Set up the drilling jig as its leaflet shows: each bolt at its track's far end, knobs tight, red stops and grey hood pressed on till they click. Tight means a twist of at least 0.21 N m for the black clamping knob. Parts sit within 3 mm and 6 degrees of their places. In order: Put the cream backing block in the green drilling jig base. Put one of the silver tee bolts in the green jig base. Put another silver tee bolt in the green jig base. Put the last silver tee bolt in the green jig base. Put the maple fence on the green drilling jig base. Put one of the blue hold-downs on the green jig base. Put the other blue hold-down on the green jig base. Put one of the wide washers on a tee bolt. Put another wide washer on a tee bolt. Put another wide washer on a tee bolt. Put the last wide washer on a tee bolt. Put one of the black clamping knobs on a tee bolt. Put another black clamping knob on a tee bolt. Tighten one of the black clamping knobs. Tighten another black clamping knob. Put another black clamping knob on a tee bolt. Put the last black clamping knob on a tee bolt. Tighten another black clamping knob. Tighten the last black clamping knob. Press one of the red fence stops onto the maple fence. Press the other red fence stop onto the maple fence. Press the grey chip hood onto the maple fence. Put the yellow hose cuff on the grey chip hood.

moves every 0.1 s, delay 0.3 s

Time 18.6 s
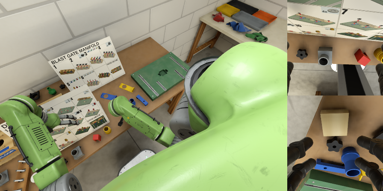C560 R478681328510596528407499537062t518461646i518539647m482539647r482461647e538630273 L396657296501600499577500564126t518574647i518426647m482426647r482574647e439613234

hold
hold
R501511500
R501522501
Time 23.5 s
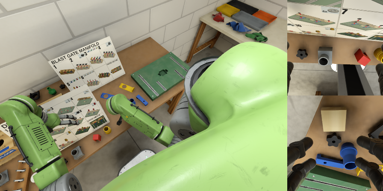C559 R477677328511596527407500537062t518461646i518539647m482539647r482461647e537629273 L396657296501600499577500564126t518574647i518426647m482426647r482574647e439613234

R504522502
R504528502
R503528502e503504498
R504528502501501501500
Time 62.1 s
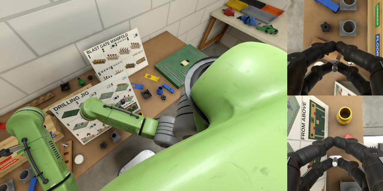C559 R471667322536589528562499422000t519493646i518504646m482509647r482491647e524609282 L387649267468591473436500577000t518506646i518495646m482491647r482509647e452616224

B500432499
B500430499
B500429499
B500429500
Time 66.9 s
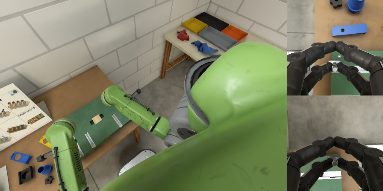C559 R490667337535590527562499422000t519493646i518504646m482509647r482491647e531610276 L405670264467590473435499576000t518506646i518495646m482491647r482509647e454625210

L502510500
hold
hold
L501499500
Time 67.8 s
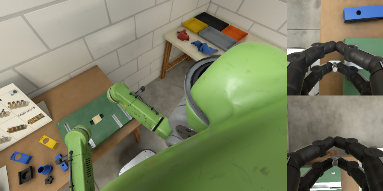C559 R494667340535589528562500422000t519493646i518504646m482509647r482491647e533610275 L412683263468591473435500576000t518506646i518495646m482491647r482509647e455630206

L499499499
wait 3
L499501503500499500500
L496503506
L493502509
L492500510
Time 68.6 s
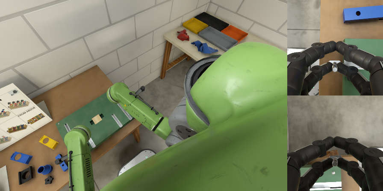C559 R494666340535589528562500422000t519493646i518504646m482509647r482491647e533610275 L412683263468591473435500576000t518506646i518495646m482491647r482509647e455630206

L492500510
L493501509
L494502507
L495501506
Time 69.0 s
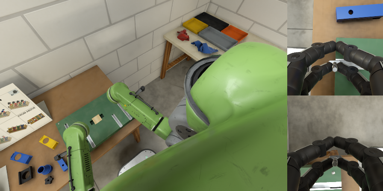C560 R494667340535589528562500422000t519493646i518504646m482509647r482491647e533610275 L408684267468591472434500575000t518506646i518495646m482491647r482509647e454631211

L495501506
L495501506
Lt500496498i500507496m500511495r500490495
L499500501t500502500i500499499m500503498r500498498
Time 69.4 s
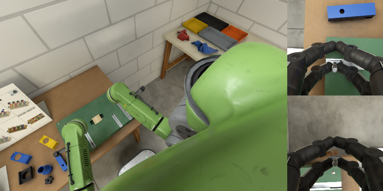C559 R494667340535589528562500422000t519493646i518504646m482509647r482491647e532610275 L406684270468591472434500575000t518506646i518495646m482491647r482509647e453631215

Lt500505501i500493501m500498500r500503500
Lt500505501i500493501m500497500r500504500
hold
L500500500
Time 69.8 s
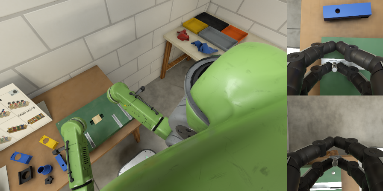C559 R494667340535589528562500422000t519493646i518504646m482509647r482491647e532610275 L405684271468591472434500575000t518508646i518494646m482490647r482510646e452631216

L498504502
L494507505
L490506511
L486502517
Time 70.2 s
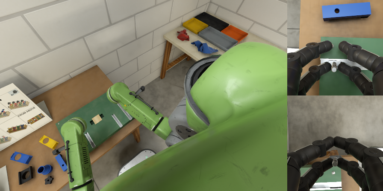C559 R494666340535589528562500422000t519493646i518504646m482509647r482491647e533610275 L404685272468591472434500575008t518512647i518488647m482487647r482513647e452632217

L482500522
L479499525m500501500
L479498526
L479499526
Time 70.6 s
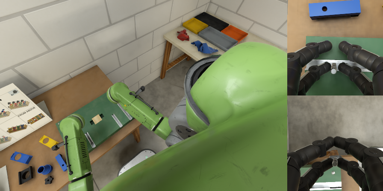C559 R494666340535589528562500422000t519493646i518504646m482509647r482491647e533610275 L400687277468591472434500575009t518512647i518488647m482487647r482513647e450632222

L479499525
L478499525
L478499525
L478499526
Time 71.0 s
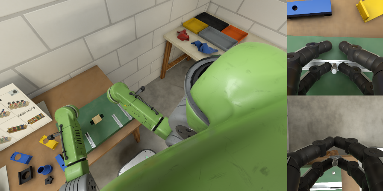C560 R494667340535589528562500422000t519493646i518504646m482509647r482491647e533610275 L390687288469591472434500575009t518512647i518488647m482488647r482513647e444631234

L479498526
L480498525
L484498520
L488499515
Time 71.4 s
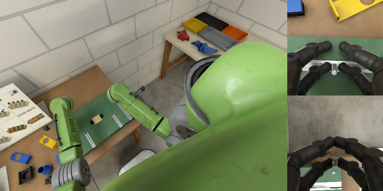C560 R494667340535589528562500422000t519493646i518504646m482509647r482491647e533610275 L379687301469591472434500575009t518512647i518488647m482488647r482513647e436627250

L492500510
L494499507
L497499504
hold
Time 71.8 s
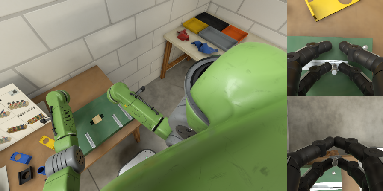C560 R494667340535589528562500422000t519493646i518504646m482509647r482491647e533610275 L374687307468591472434500575009t518512647i518488647m482488647r482513647e432624256

hold
hold
Lt500505500i500495500m500494500r500505500
Lt500508500i500492500m500492500r500507500
hold
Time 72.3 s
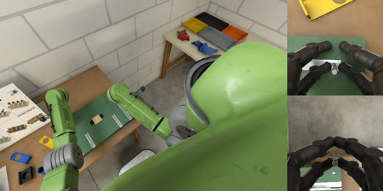C560 R494667340535589528562500422000t519493646i518504646m482509647r482491647e533610275 L373687309468591472434500575009t518512647i518488647m482488647r482513647e430622259

Li500496500
hold
hold
R497502493 L500494499
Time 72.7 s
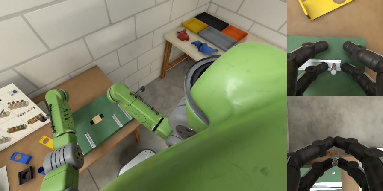C560 R494667340535589528562500422000t519493646i518504646m482509647r482491647e533610275 L373687309468591472434500575022t518519647i518481647m482481647r482519647e430622258

R492508484e502510500 L500483499
R486514474500499500500e503520500 L505474495502500499500e500498500
R482518466500498500500e503522501 L513470488503500497500e507498484
R482520465e502518502 L525476476506500493500
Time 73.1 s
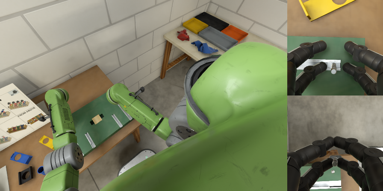C560 R493668337536589528562500422000t519493646i518504646m482509647r482491647e533611275 L373684309468591473434500575024t518520647i518480647m482480647r482520647e430622258

R486521470500499501500 L537489464509500488500
R491519478 L544499458511500486500
R496516488 L545502457511500485500
R498511496 L541501460510500486500
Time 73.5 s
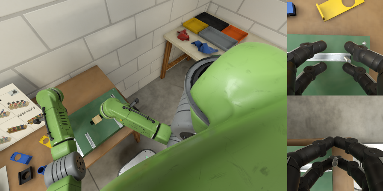C560 R486675325535589529564500423000t519493646i518504646m482509647r482491647e534618275 L380675303474594480434498575024t518520647i518480647m482480647r482520647e434623250

R499506499 L535501466508500487500
L527502475506500490500
L519502483504499493500
L511501490
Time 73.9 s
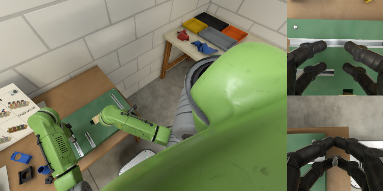C559 R484682321535589529564500423000t519493646i518504646m482509647r482491647e534622276 L400676286495600497434499575024t518520647i518480647m482480647r482520647e447629225

L505500495500500498500
hold
hold
hold
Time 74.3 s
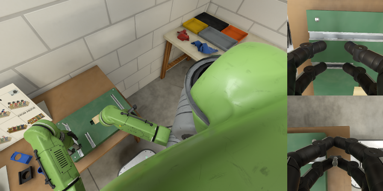C559 R484682321534589529564500423000t519493646i518504646m482509647r482491647e534622276 L405676281501600501434500575024t518520647i518480647m482480647r482520647e450629219

hold
R500500502
R498500505
R496500507
R494500509 L500500500
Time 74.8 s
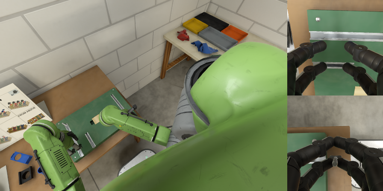C560 R484682321534589529564500423000t519493646i518504646m482509647r482491647e534622276 L406676281502600501434500575024t518520647i518480647m482480647r482520647e450629219

R493499510
R493499509
R494500507
R495501506
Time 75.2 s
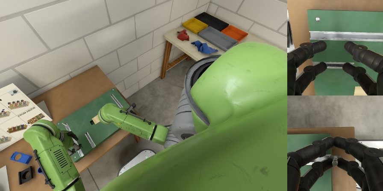C559 R482682325534589529564500423000t519493646i518504646m482509647r482491647e531622277 L405676281502600501434500575024t518520647i518480647m482480647r482520647e450629219

R496501506
R496501506
R495501505
R495500505i500487494
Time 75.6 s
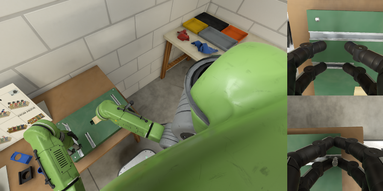C560 R479682328535589529564500423000t519493646i518504646m482509647r482491647e528623278 L405676281502600501434500575024t518520647i518480647m482480647r482520647e450629219

Rt500505498i500492496m500489496r500510496
Rt500499499i500501498m500498498r500502498
Rt500495500i500508500m500503499r500497499
Rt500495501m500504500r500497500
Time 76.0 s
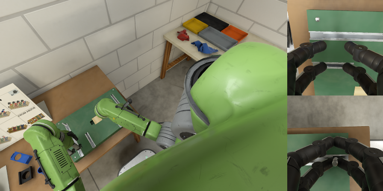C560 R477683331535589529564500423000t519493646i518504646m482509647r482491647e525623280 L405676281502600501434500575024t518520647i518480647m482480647r482520647e450629219

Rr500497500
R500500500
R498504503r500499500
R496507507
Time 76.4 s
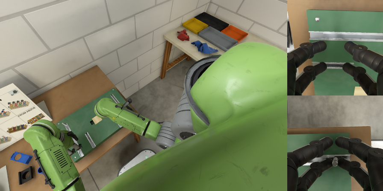C560 R477683331534589529564500423006t519488646i518511646m482512646r482488646e525623280 L405676281502600501434500575024t518520647i518480647m482480647r482520647e450629219

R493506512r500501500
R489503516
R484501521
R480500525
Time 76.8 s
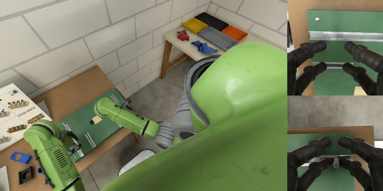C559 R476684333534589529564500423009t519487647i518512646m482513647r482487646e523624281 L405676281502600501434500575024t518520647i518480647m482480647r482520647e450629219

R478499527
R477499527
R478500526
R479500525
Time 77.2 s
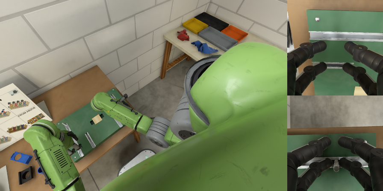C560 R468686343535589528564499423009t519487647i518512646m482513647r482488646e511624288 L405676281502600501434500575024t518520647i518480647m482480647r482520647e450629219

R480499525
R480498526
R479498527
R480498526
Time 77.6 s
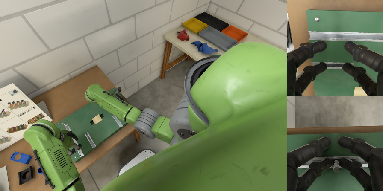C560 R458686354535589528564499423009t519487647i518512646m482513647r482488646e500621296 L406676281502600501434500575024t518520647i518480647m482480647r482520647e451629219

R483499521
R487499514
R491499510
R494499507
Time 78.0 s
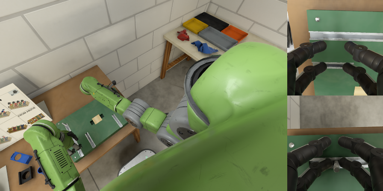C560 R451686364535589528564499423009t519487647i518512646m482513647r482488646e491618303 L406676281502600501434500575024t518520647i518480647m482480647r482520647e451629219

R497499504
hold
hold
Rm500499499
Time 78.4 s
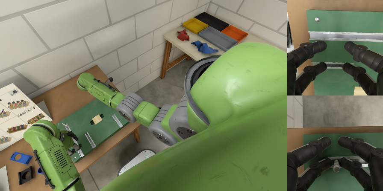C560 R446686369535589529564500423009t519487647i518512646m482513647r482488646e486615307 L406676281502600501434500575024t518520647i518480647m482480647r482520647e451629219

Rt500498499i500503500m500501499r500497500
Rt500493499i500508500m500507499r500492500
Rt500493500m500508500
Rm500505500
R501497499 L501499499500502500500t500499500i500501500m500502500
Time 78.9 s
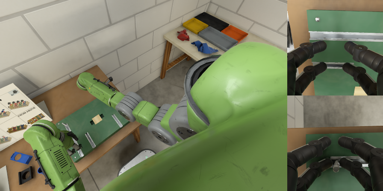C560 R445686369534589529564500423011t519486646i518514646m482514646r482486646e486615308 L406676281502600501434500575024t518520647i518480647m482480647r482520647e451629219

R501489499 L502500499499511501500t500495499i500506498m500507498r500494498
R501479499500499500500t500501500i500499500m500498500r500501500 L503500500499521503500t500498500i500501500m500502500r500499500
R504469494499495501500t500503499i500496499m500496499r500504499 L504499500499532504500
R508465487498489501500t500501500i500499500m500499500r500501500 L504498499499538504500
